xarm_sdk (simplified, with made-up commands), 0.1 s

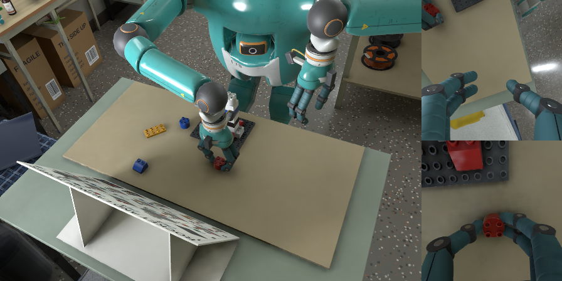R 524 39 28, 0 0 -100, 13 99 0, 24, tips 0 -20 145, 12 20 146, -12 21 146. L 435 248 202, 0 0 -100, -87 50 0, 43, tips 0 31 145, 12 -29 147, -12 -29 147. Base. Camera 1056 305 784, -59 -31 -75, -38 92 -8
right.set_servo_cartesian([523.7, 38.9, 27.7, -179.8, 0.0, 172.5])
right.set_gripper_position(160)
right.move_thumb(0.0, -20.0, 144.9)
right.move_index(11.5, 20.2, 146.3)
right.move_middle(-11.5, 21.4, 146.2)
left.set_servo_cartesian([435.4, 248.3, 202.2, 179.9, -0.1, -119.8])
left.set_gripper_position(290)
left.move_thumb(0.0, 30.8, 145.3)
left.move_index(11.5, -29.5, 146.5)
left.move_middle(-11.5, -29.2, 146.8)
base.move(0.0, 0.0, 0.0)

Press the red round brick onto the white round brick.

right.set_gripper_position(61)
right.move_thumb(0.0, -9.8, 142.2)
right.move_index(11.5, 12.7, 144.4)
right.move_middle(-11.5, 12.6, 144.4)
left.set_gripper_position(292)
left.move_thumb(0.0, 31.0, 145.3)
left.move_index(11.5, -29.1, 146.4)
left.move_middle(-11.5, -29.3, 146.7)
base.move(0.2, 0.0, 0.0)
